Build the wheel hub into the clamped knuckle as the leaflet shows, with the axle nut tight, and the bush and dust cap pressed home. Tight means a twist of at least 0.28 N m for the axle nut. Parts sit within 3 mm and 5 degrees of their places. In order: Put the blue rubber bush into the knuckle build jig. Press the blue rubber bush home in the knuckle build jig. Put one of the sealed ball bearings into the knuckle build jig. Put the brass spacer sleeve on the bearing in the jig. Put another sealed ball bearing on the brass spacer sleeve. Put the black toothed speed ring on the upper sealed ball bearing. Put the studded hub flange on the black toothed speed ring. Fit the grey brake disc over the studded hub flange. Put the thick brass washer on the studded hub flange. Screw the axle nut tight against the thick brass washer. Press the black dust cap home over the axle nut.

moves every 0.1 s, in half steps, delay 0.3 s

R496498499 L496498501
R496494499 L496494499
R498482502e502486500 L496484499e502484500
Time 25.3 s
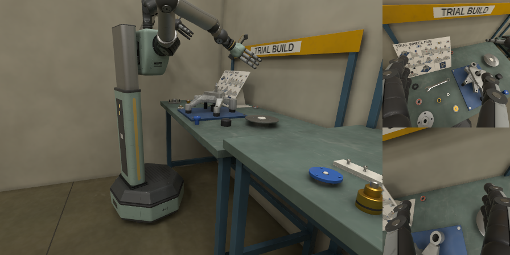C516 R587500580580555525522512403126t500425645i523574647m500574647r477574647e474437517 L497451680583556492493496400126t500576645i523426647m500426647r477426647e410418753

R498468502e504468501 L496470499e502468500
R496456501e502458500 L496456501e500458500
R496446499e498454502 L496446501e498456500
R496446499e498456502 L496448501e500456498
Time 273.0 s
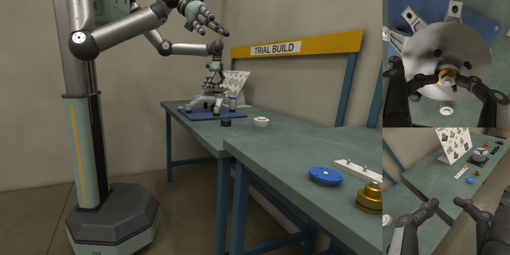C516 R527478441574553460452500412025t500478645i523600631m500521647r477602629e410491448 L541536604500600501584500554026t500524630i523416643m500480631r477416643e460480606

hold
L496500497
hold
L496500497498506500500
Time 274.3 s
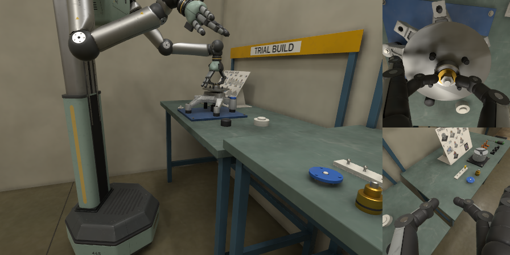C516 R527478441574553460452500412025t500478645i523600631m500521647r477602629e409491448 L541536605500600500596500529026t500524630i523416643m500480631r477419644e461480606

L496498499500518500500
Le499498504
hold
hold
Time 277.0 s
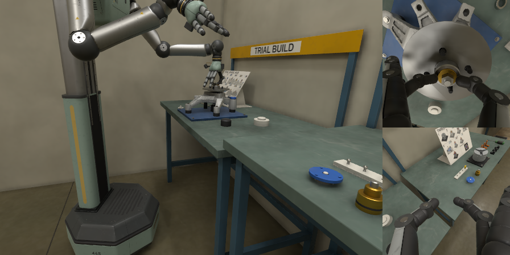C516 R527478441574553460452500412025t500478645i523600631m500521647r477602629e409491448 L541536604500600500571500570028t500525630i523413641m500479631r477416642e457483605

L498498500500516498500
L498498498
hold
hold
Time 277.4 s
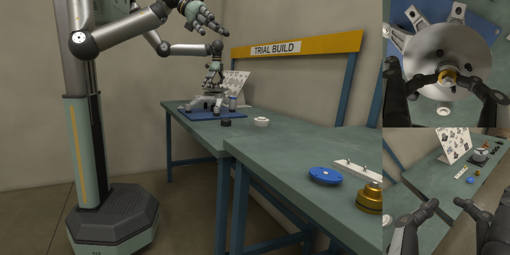C516 R527478441574553460452500412025t500478645i523600631m500521647r477602629e409491448 L541536604500600500581500559029t500525630i523413641m500479631r477416642e458482605

Lt500499499i500484488m500504500r500482487
Lm500506500
hold
Lm500501499
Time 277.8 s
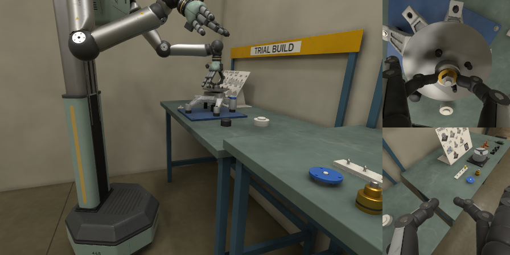C516 R527478441574553460452500412025t500478645i523600631m500521647r477602629e409491448 L541536604500600501582499557028t500525630i523410639m500479631r477412640e458482605

Lt500491496i500501500m500511494r500501500
Lt500484492i500505504m500520487r500505504
Lt500479488i500506505m500528480r500506505
Li500506505r500506505
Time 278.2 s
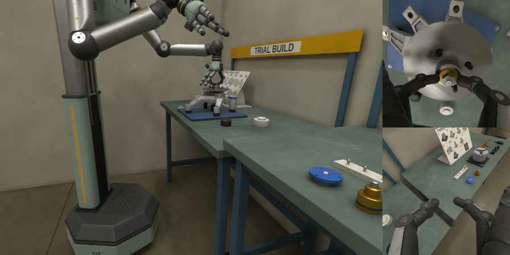C516 R527478441574553460452500412025t500478645i523600631m500521647r477602629e409491448 L541536604500600500582499557026t500526630i523399631m500482631r477400631e458482605

Lt500479488i500506505r500506505
Li500507505r500507505
L496498501500504502500i500507504r500507504
L496498501500512502500i500507504m500529480r500507504
L496498501500516500500i500507504r500507504
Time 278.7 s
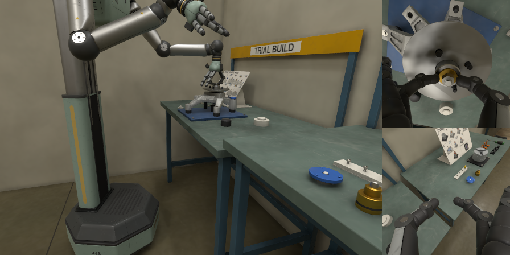C516 R527478441574553460452500412025t500478645i523600631m500521647r477602629e409491448 L541536604501600501582499557026t500525630i523406636m500482631r477406637e458482605

L496498499498518500500i500507504r500507504
L498498500498520500500i500507504r500507503
L498498500500520500500
L496498499500520500500i500504502r500504502
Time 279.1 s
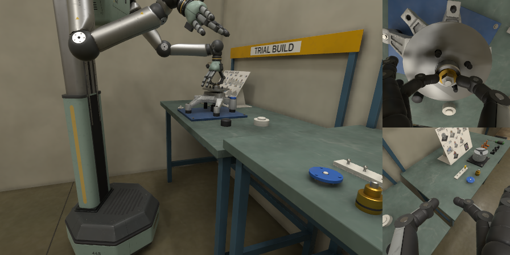C516 R527478441574553460452500412025t500478645i523600631m500521647r477602629e409491448 L541536604500600501586499551026t500525630i523415641m500481631r477415642e458482605

L496498499500518500500
L496498499500518500500
L496498499500520500500
L496498499500516500500
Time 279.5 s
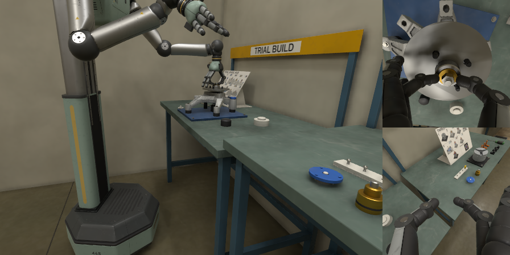C516 R527478441574553460452500412025t500478645i523600631m500521647r477602629e409491448 L541536604500600500592500539026t500525631i523421645m500481631r477421645e459481605

hold
hold
L496500499500496500500t500483491m500523486
L496500499500492500500t500494497m500509496
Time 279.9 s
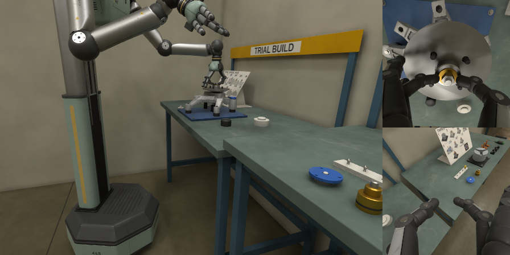C516 R527478441574553460452500412025t500478645i523600631m500521647r477602629e409491448 L541536604500600501596499529026t500525631i523422645m500482631r477422645e460481605

L496498499498494502500t500501500m500500501
Lm500499500
L498500502500498500500t500501500m500498500
L498498502500494500500t500501500
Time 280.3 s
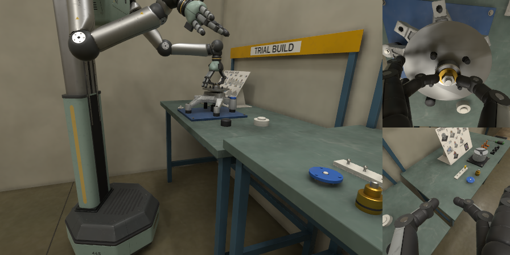C516 R527478441574553460452500412025t500478645i523600631m500521647r477602629e409491448 L541536604500600501595499532026t500526631i523422645m500482632r477423645e460481605

L498496502500476500500t500503500m500497500
L498494502500458500500t500503500
L496496499500448500500t500500499i500491495m500497500r500491495
L496498499500450500500t500497499i500486492m500499499r500486492
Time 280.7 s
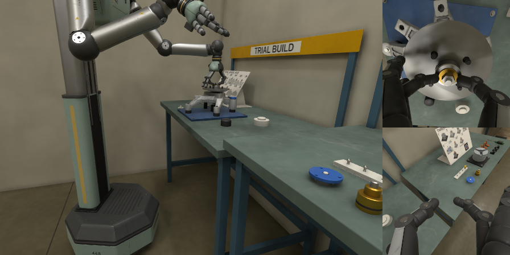C516 R527478441574553460452500412025t500478645i523600631m500521647r477602629e409491448 L541536604500600500593500536029t500527630i523422645m500480632r477423645e459481605

L498498500500470500500t500496499i500486492r500481488
Lt500496499i500487491r500484490
L498498502i500489492
Lt500499500i500491492m500502500r500493494
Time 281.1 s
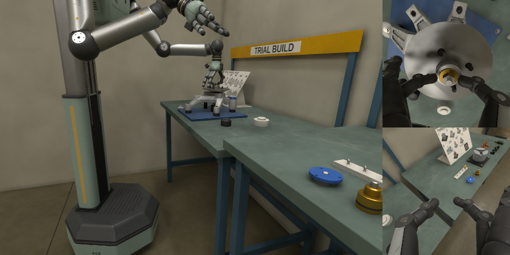C516 R527478441574553460452500412025t500478645i523600631m500521647r477602629e409491448 L541536604500600500575500566032t500527630i523412640m500478631r477413640e457483604

Lt500501500m500505500
Lm500505500
Lm500505500
Lm500505500
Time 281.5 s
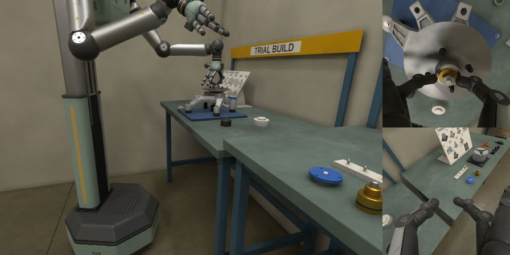C516 R527478441574553460452500412025t500478645i523600631m500521647r477602629e409491448 L541536604500600500574500567028t500525629i523399631m500479631r477400631e457483604

Lm500505500
Lm500505500
Lm500505500
Lt500498500m500501500
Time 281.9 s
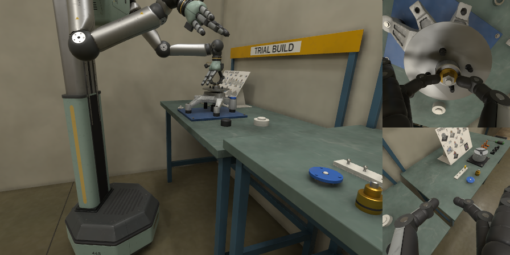C516 R527478441574553460452500412025t500478645i523600631m500521647r477602629e409491448 L541536604500600500574500567023t500526629i523402633m500485631r477398629e457483604

Lt500491497i500497497m500510494r500502502
Lt500484493i500500499m500519486r500504504
Lt500481490i500503502m500525480r500506505
Lt500484491i500504503r500506505
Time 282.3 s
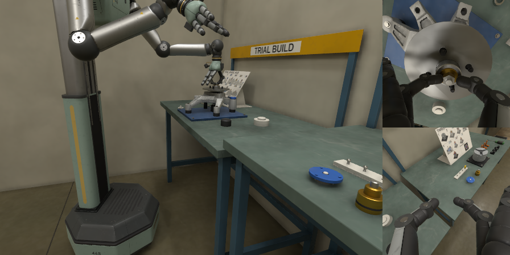C516 R527478441574553460452500412025t500478645i523600631m500521647r477602629e409491448 L541536604500600500574500567017t500524629i523402633m500488631r477398629e457483604

Lt500483491i500503503m500527480r500506505
Li500502501r500506505
Lr500507505
Li500503502r500506504
